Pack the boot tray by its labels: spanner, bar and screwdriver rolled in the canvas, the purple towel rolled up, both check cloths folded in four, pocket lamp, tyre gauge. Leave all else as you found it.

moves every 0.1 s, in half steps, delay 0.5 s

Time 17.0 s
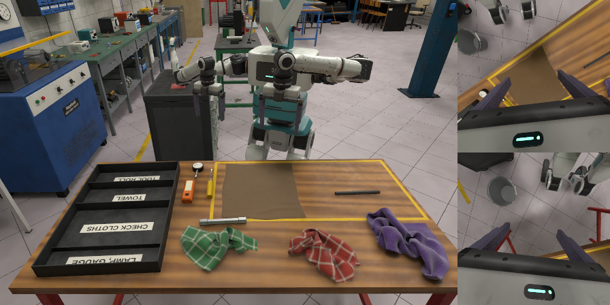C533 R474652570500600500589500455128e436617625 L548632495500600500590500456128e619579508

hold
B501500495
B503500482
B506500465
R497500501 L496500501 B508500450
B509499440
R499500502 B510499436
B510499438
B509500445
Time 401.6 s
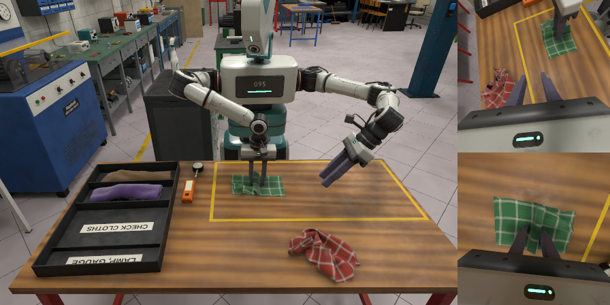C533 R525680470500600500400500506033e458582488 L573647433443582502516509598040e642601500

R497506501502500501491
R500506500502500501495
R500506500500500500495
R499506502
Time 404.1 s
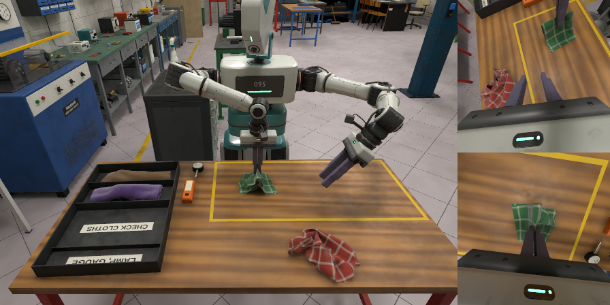C533 R525664470501600500400501506004e455575491 L573647433443582502516509598040e642601500

R486454491
R484454490
R484458490
R488468492
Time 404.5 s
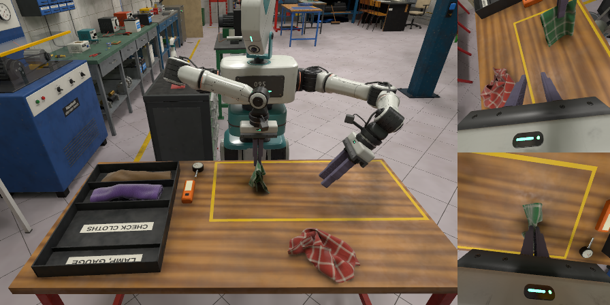C533 R524654469501600500400501506004e454571493 L573647433443582502516509598040e642601500

R492478493
R494488498
R498496499
hold
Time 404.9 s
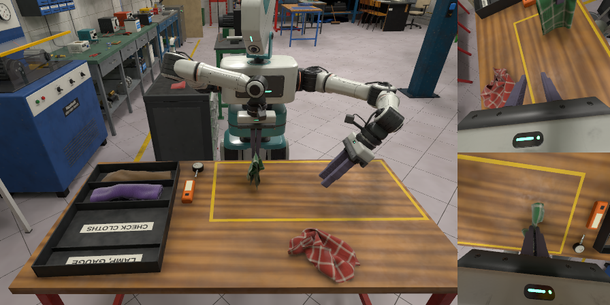C533 R522644468501600500400501505004e451567495 L573647433443582502516509598040e642601500

hold
hold
hold
hold
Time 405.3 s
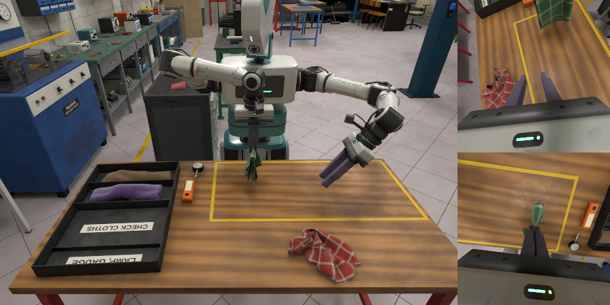C533 R520639466501600500400501506004e450566496 L573647433443582502516509598040e642601500

hold
hold
hold
hold
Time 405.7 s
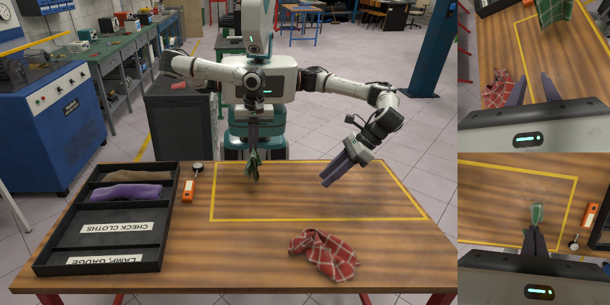C533 R520639466501600500400501506004e450566496 L573647433443582502516509598040e642601500

hold
hold
hold
hold
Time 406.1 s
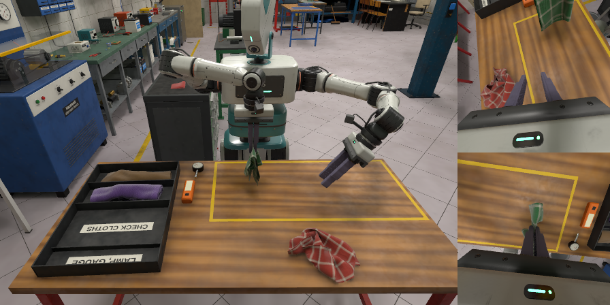C533 R520639466501600501400501506004e450566496 L573647433443582502516509598040e642601500

hold
hold
hold
hold
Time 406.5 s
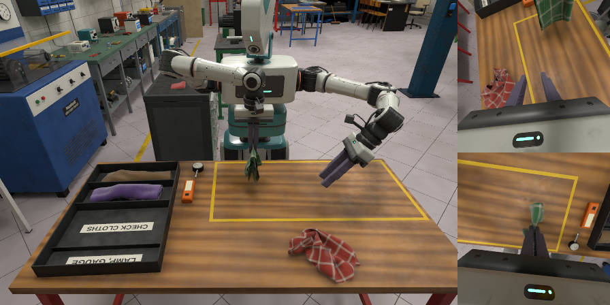C533 R520639466501600501400501506004e450566496 L573647433443582502516509598040e642601500

hold
R487498494495490503500
R473494485492480504500
R461492478492476506500
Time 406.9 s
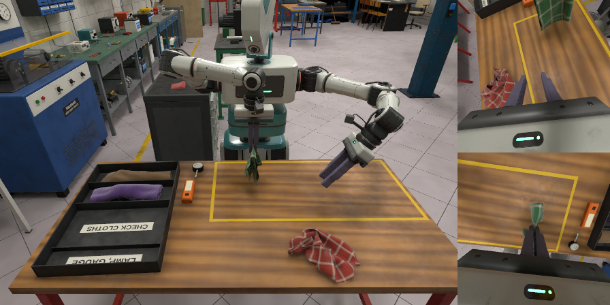C533 R520639466501600501400501506004e450566496 L573647433443582502516509598040e642601500

R453490476492476506500e472494514
R444490471489474507500
R437490466489472507500
R432490465489470509500
R428490463489470509500
